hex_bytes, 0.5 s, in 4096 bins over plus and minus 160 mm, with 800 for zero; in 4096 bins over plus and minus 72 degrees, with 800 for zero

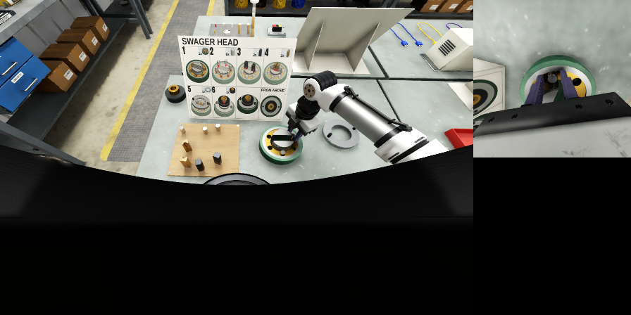R 224 516 365, 0 100 0, 47 0 -88, 32. Base. Head 0 63. Camera 558, 0 89 45, 100 0 0

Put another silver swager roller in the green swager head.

7EF804715800800800B58800800800800800
